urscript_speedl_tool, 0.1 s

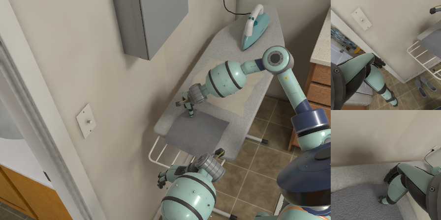R 5 1201 1089, 0 100 -2, -22 2 98, 47, tips 15 16 125, 21 78 126, 4 78 125, -12 78 122. L -35 1035 609, 0 100 0, 89 0 -46, 96, tips 15 12 123, 21 -106 124, 4 -106 125, -13 -107 122. Camera 2097, -6 74 67, 100 8 0

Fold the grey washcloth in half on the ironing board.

speedl(in_tool([-0.001, 0.000, 0.015, 0.00, 0.00, 0.00]), a=5) # right
rq_move(129) # right
set_thumb([0.000, 0.000, 0.000]) # right
set_index([0.000, 0.000, 0.000]) # right
set_middle([0.000, 0.000, 0.000]) # right
set_ring([0.000, 0.000, 0.000]) # right
speedl(in_tool([0.000, 0.000, 0.000, 0.00, 0.00, 0.00]), a=5) # left
rq_move(0) # left
set_thumb([0.000, 0.000, 0.000]) # left
set_index([0.000, 0.000, 0.000]) # left
set_middle([0.000, 0.000, 0.000]) # left
set_ring([0.000, 0.000, 0.000]) # left
